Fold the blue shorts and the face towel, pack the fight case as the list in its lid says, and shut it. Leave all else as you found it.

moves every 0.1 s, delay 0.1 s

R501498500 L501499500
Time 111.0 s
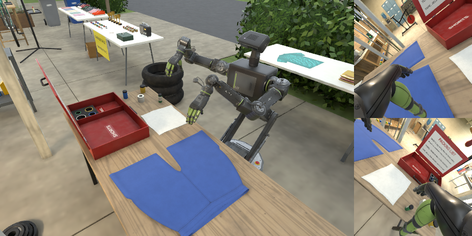C536 R499658614501600500428500431096t515488623i521606624m504606625r487607622l472604602e530656690 L526676502500600500572500570096t515512623i521394624m504394625r487393622l472396602e609664501

hold
R502499500e497506497
Re493511493
Re491513490 L502499500
Re490515488
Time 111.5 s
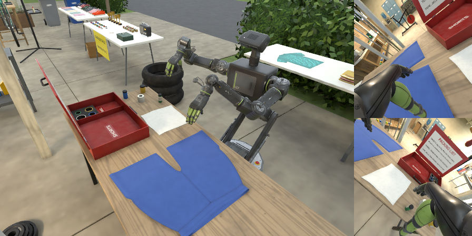C536 R499658615501600500428500430096t515488623i521606624m504606625r487607622l472604602e528659687 L526676502500600500572500570096t515512623i521394624m504394625r487393622l472396602e609664501

R501499498t500506501i500494501m500493500r500493500l500495503e491515489 Lt500494501i500506501m500507500r500507500l500505503
R499499495t500512501i500488501m500488500r500488500l500491505e495503494 L502498498t500489501i500512501m500512500r500512500l500509505
R496501491500501500500i500486501m500488500r500488500e498495498 L502499496t500489501i500514501m500512500r500512500e502495497
R492504485t500513500i500488500m500488500r500488500l501490504e491502488 L503501492500501500500t500487500i500512500m500512500r500512500l501510504e506494494
R488505478500502500500t500512500i500489500m500488500r500488500l501490503e484510476 L504501489500502500500t500488500i500511500m500512500r500512500l501510503e507497493
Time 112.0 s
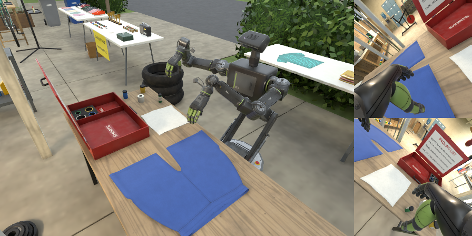C536 R496659611501600500428501431076t515501624i521591626m504593625r488593622l472595607e524662682 L527676500500600500572500569076t515500624i521409626m504407625r488407622l472405607e610662499

R484507471t500513500i500489500m500488500r500488500l501491502e483509472 L503501487500502501500t500488500i500511500m500512500r500512500l500509502e507499493
R483508468500502501500t500506500i500496500m500494500r500495500l500493501e484508471 L503502486500502501500t500494500i500502500m500501500r500506500l500506501
R483509468500502501500t500505500i500496500m500495500r500495500l500495500 L504502486500502500500t501480498i500509499m500504499r500505500l500506500
R483509468500502501500t500504500i500498500m500499500l500496500 L505501486500502500500t500496500i500503500m500504500r500503500l500504500
R482509468500502501500t501519498i500489499m500495499l500498500 L505501486500502500500t501486498i500510499m500507499
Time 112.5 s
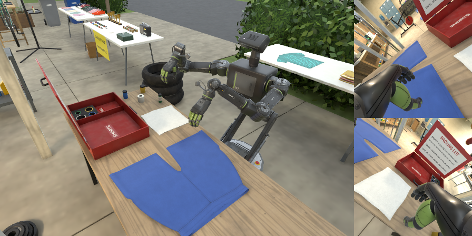C536 R487664594501600500425501434053t515513624i521581626m504581625r488581622l473582609e515667665 L528678493500600500575500566045t516479624i521422625m504418625r488419622l473418609e614663496

R482508468500502501500t500507500i500496500m500497500 L504501486500502500500t499506500i500499500m500503500
R482509468500503501500t501519497i500489499m500493499 L504501486500503500500t499505500
R482509468t499491501i500505501m500501501 L505502486t499508501
R482509468499502500500i500505500m500502500 L505502486500502501500
R482508467499502500500 L504501486500502501500
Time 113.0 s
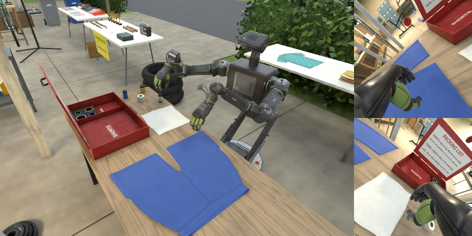C536 R476670576501600500422501437042t515521624i521577626m504578625r488580622l473582609e511669648 L530679485500600500578500563049t515485624i521421625m504421625r488420622l472418609e617664494

R482509468500503501500t500494500m500501500 L504501486500502500500
R482509468 L504502486500503500500
R482509468499502501500 L504502486
R482508468499502501500 L504502486500502501500
R482508468500502501500 L504501486500502501500
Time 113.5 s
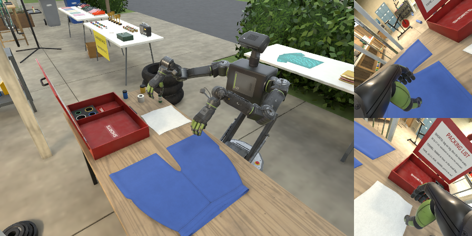C536 R465676559501600500420501440050t515515624i521579625m504579625r488580622l473582609e510669631 L531681477500600500580500560050t515486624i521421625m504421625r488420622l472418609e620665492

R483508468500503501500 L505501485500502500500
R483509468499503501500 L504501486500502500500
R482509469499502501500 L504501486500502500500
R484507473499502501500 L504501488500502500500
R488505478 L504501490
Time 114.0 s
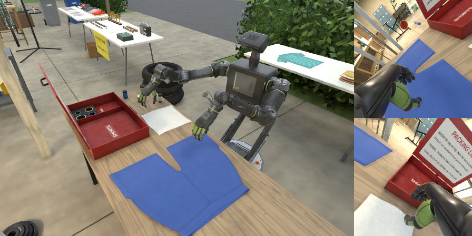C536 R456680543501600501418501443050t515515624i521579625m504579625r488580622l473582609e512666617 L532682470500600500582500557050t515486624i521421625m504421625r488420622l472418609e621665491

R491503484 L503500493500501501500
R495502490500501501500 L502499496
R498500496 L502499499500501500500
hold
R501499500
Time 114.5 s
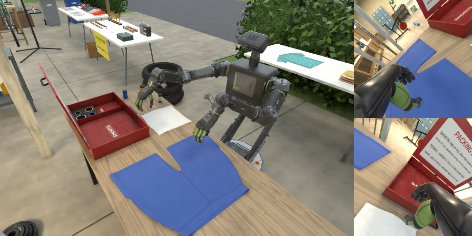C536 R452682537500600501417500444050t515515624i521579625m504579625r488580622l473582609e515662607 L533682467500600501583500555050t515486624i521421625m504421625r488420622l472418609e622665490

hold
R502499500 L501499500
hold
B502501500
B507504500
B515508501
L500501498500500500500 B523512502
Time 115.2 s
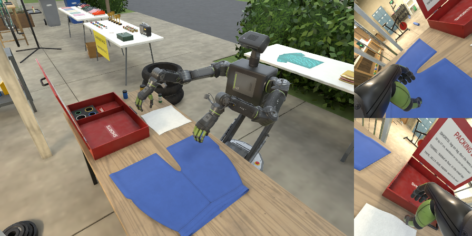C536 R452682535500600500417500445050t515515624i521579625m504579625r488580622l473582609e514662604 L533682466500600500583500555050t515486624i521421625m504421625r488420622l472418609e621665487

B530516502
B536520502
B542523502
B547526502
B551528503
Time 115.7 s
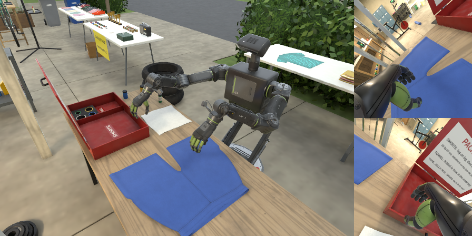C536 R446682513499600500417500444050t515515624i521579625m504579625r488580622l473582609e507662580 L527682444500600500583500556050t515486624i521421625m504421625r488420622l472418609e615665465

B553529503
B556530503
B556530503
B557531504
B555530503
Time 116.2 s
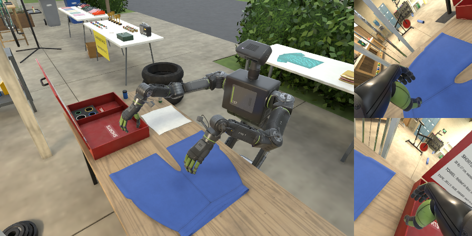C536 R437683478500600500418500443050t515515624i521579625m504579625r488580622l473582609e497662547 L519683411500600500582500557050t515486624i521421625m504421625r488420622l472418609e607665432

B553529503
B550527503
B547525503
B541522502
B535520502
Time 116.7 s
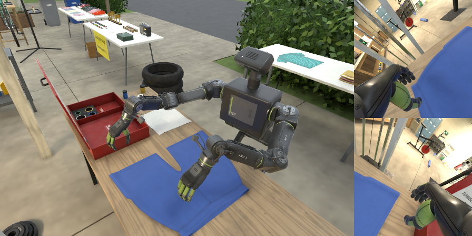C536 R429682446500600500419500442050t515515624i521579625m504579625r488580622l473582609e488662517 L512683380500600500582500558050t515486624i521421625m504421625r488420622l472418609e599665403

L502498502 B529516502
B522512501
B515508501
hold
hold
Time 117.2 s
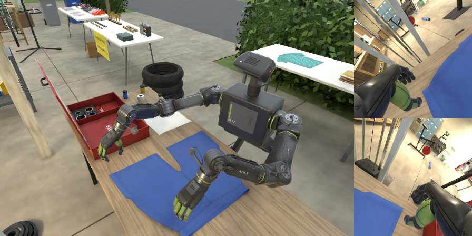C536 R425682431500600501419500441050t515515624i521579625m504579625r488580622l473582609e485662505 L509683365500600500581500558050t515486624i521421625m504421625r488420622l472418609e597665391

hold
hold
hold
hold
hold
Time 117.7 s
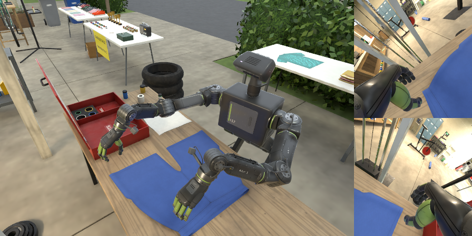C536 R425682432500600500419500442050t515515624i521579625m504579625r488580622l473582609e485662505 L509683366500600500581500558050t515486624i521421625m504421625r488420622l472418609e597665392

hold
hold
hold
R501502500t500503500i500498500m500498500r500498500l500498500 L501503500t500497500i500502500m500502500r500502500l500502500
R501507500t501506500i500497500r500496500l500496500 L501507499t501494500m500501500r500504500l500503500
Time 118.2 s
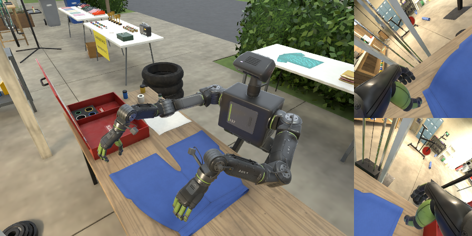C536 R425682432499600500419500441050t515515624i521579625m504579625r488580622l473582609e485662505 L509683366500600500581500558050t515486624i521421625m504421625r488420622l472418609e597665391

R500513500t501518497i500491499m500495499l500497500 L501513499t501481497i500509499m500504499l500503500
R499517501t500506500i500497500m500498500 L500517499t500493499i500503500m500501500
R499522501t500497500i500500501 L500522498t501483497i500510499m500506500
R499525501i500503501 L500526498t500509502i500497501m500500501
R498527500 L500528498
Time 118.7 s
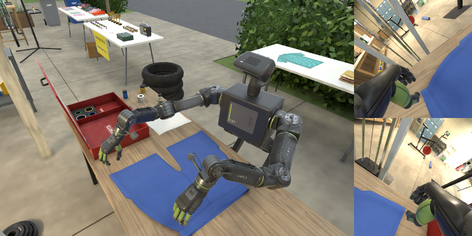C536 R425691432500600500419500441036t515524624i521574625m504576625r488576622l473579609e485667506 L508691365500600500581500558032t515472623i521427625m504424625r488424622l472421609e598669392

R498527500 L500527498t499513502
R499527500 L500527497
R499526501 L500527497
R499523501 L500524498
R499520501 L500519499
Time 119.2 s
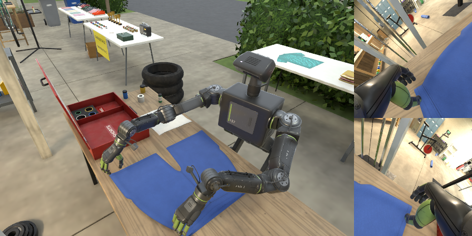C536 R423706432500600500419500441043t515518624i521576626m504576625r488576622l473579609e486674507 L508706363500600500581500558043t515482625i521424626m504424625r488424622l472421609e599677393

R500514500 L500514499
R501509500 L501509500
R501503500 L501504500500499500500
hold
hold
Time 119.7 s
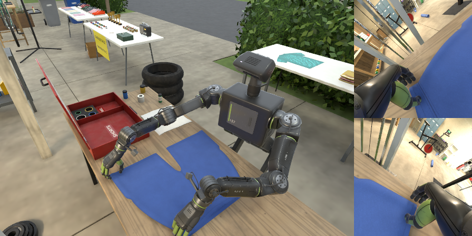C536 R422714432500600500419500441043t515518624i521576626m504576625r488576622l473579609e487678507 L507714363500600500581500559043t515482625i521424626m504424625r488424622l472421609e599681394

hold
hold
hold
R502498501 L502498501
R503497501 L502497501
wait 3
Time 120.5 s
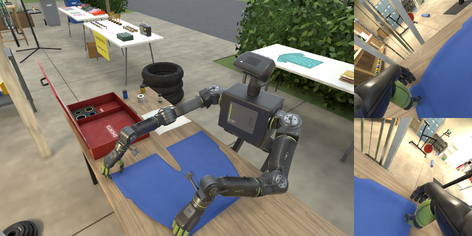C536 R423713432500600500419500442043t515518624i521576626m504576625r488576622l473579609e487678507 L507713363500600500581500559043t515482625i521424626m504424625r488424622l472421609e600681394

R501500500 L501501500
R501504500 L501505500
R501507500 L501508501
R502508501 L501508501
R502506501 L502506500
R501504501 L502505500
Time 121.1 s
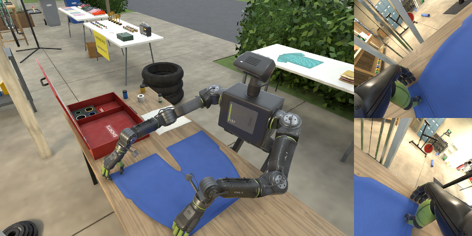C536 R423717432500600500419500441043t515518624i521576626m504576625r488576622l473579609e487679507 L507717363500600500581500559043t515482625i521424626m504424625r488424622l472421609e600682394

R501502500 L501503500
R501503501t499500501 L501503501
hold
L501503500
L501504500t500501500
